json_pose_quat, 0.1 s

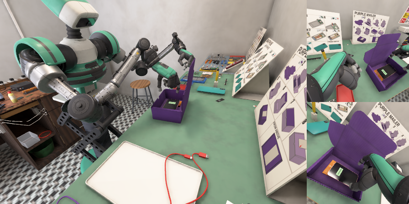R 533 0 126, 0 3 -100, 100 0 0, 46, tips 15 5 125, 15 88 126, 6 44 74, -10 40 66, -21 40 59. L 562 246 157, -12 -70 -71, -98 17 0, 0, tips 21 -44 81, 17 -48 124, 6 -43 75, -10 -40 67, -22 -38 60. Base. Camera 696 -570 395, -35 80 -49, 93 36 -8
{"right": {"position": [0.533, 0.000, 0.126], "rotation": [0.010, -0.708, -0.706, -0.008], "gripper": 0.046, "thumb": [0.015, 0.005, 0.125], "index": [0.015, 0.088, 0.126], "middle": [0.006, 0.044, 0.074], "ring": [-0.010, 0.040, 0.066], "little": [-0.021, 0.040, 0.059]}, "left": {"position": [0.562, 0.246, 0.157], "rotation": [0.293, 0.594, -0.707, 0.247], "gripper": 0.000, "thumb": [0.021, -0.044, 0.081], "index": [0.017, -0.048, 0.124], "middle": [0.006, -0.043, 0.075], "ring": [-0.010, -0.040, 0.067], "little": [-0.022, -0.038, 0.060]}, "base": [0.000, 0.000, 0.000]}

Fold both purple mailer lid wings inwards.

{"right": {"position": [0.551, -0.008, 0.180], "rotation": [0.031, -0.708, -0.706, -0.020], "gripper": 0.033, "thumb": [0.015, 0.015, 0.125], "index": [0.016, 0.079, 0.126], "middle": [0.006, 0.044, 0.073], "ring": [-0.010, 0.040, 0.065], "little": [-0.022, 0.040, 0.058]}, "left": {"index": [0.017, -0.047, 0.124], "ring": [-0.010, -0.040, 0.066]}}
